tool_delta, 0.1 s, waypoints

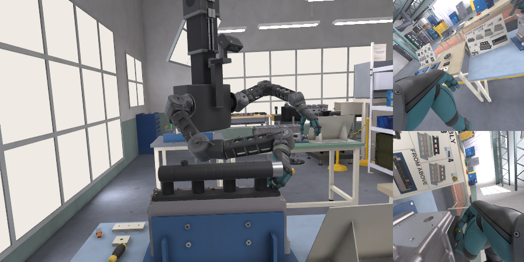R 240 327 912, -64 74 -20, 20 -9 -98, 0, tips 14 35 107, 19 54 107, 7 45 63, -10 43 56. L 631 235 1547, 0 100 -1, -50 0 86, 80, tips 15 1 124, 23 -95 125, 6 -95 126, -10 -40 66. Base. Camera 583, -1 12 99, 100 5 0

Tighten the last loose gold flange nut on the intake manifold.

R502498501501499501500t504510495i502491495m500500500 L499500499499500499499t500500500i500500500m500500500r500500500 B500500500
